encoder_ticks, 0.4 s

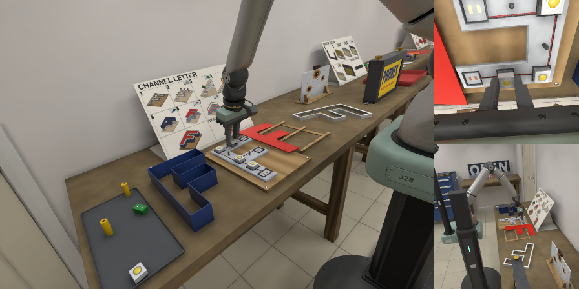R joints 61 39 -15 114 19 17 1, 174 -493 829, 0 -21 -98, 100 0 -1, 23. Torso joints 520. Camera 608 34 1148, -51 -73 -44, -78 62 -12
2737,2492,1872,3344,2265,2246,2054,23,520

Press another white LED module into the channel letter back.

2751,2498,1885,3341,2270,2242,2046,0,520
